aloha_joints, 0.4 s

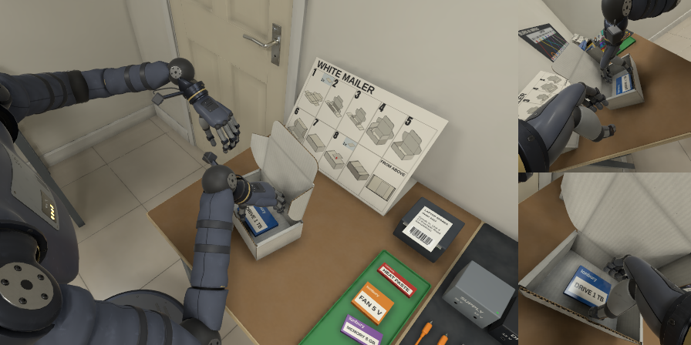R joints 28 13 -44 107 2 -93 48, 525 -59 855, 0 0 -100, 100 -6 0, 80, tips 16 -1 124, 21 94 125, 4 94 125, -13 95 122, -28 92 108. L joints 45 47 -46 99 93 -62 -40, 525 143 934, 6 -20 -98, -28 94 -21, 40, tips 15 -19 125, 21 -74 125, 4 -74 125, -13 -75 122, -27 -77 109. Torso joints 704. Base. Camera 245 -478 1569, 37 55 -75, 84 -55 1
[0.793, 0.824, -0.802, 1.733, 1.620, -1.085, -0.706, 0.42, 0.015, -0.019, 0.125, 0.021, -0.074, 0.125, 0.004, -0.074, 0.125, -0.013, -0.075, 0.122, -0.027, -0.077, 0.109, 0.497, 0.233, -0.764, 1.869, 0.035, -1.624, 0.842, 0.83, 0.016, -0.001, 0.124, 0.021, 0.094, 0.125, 0.004, 0.094, 0.125, -0.013, 0.095, 0.122, -0.028, 0.092, 0.108, 0.704, 0.000, 0.000, 0.000]

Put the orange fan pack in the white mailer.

[0.794, 0.824, -0.803, 1.735, 1.618, -1.086, -0.703, 0.41, 0.015, -0.019, 0.124, 0.021, -0.074, 0.125, 0.004, -0.074, 0.125, -0.013, -0.076, 0.122, -0.028, -0.077, 0.109, 0.487, 0.320, -0.700, 2.130, 0.113, -1.823, 0.825, 0.83, 0.015, -0.001, 0.124, 0.021, 0.094, 0.125, 0.004, 0.094, 0.125, -0.013, 0.095, 0.121, -0.028, 0.095, 0.107, 0.704, 0.000, 0.000, 0.000]
